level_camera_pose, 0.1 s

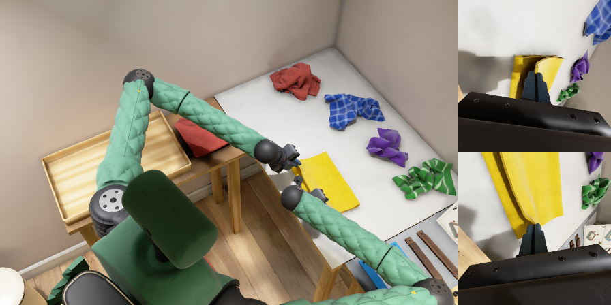R 286 1559 846, 60 76 26, 70 -65 29, 3. L 204 1558 1036, 60 76 25, 70 -65 29, 3. Base. Camera 1620, -3 82 57, 100 4 0
R572890462560576526570435529003 L551890509560576525570435529003 B500500500

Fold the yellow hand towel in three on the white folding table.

R571892461561575526569434529001 L550892508561575526569434529000
